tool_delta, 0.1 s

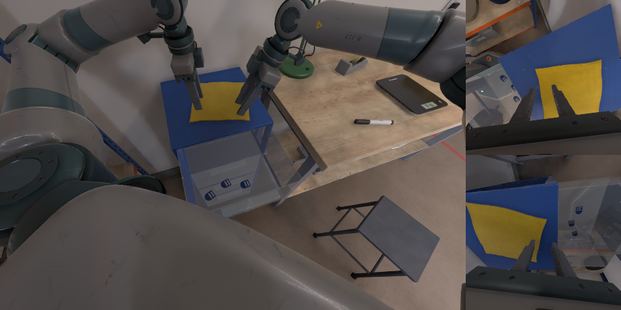R 26 382 422, -42 91 -3, 9 1 -100, 44. L -116 369 436, 5 100 5, -5 -5 100, 44. Camera 675, 0 86 51, 100 0 0

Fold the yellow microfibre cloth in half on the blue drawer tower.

R505489507503496509500 L513492519505506504500
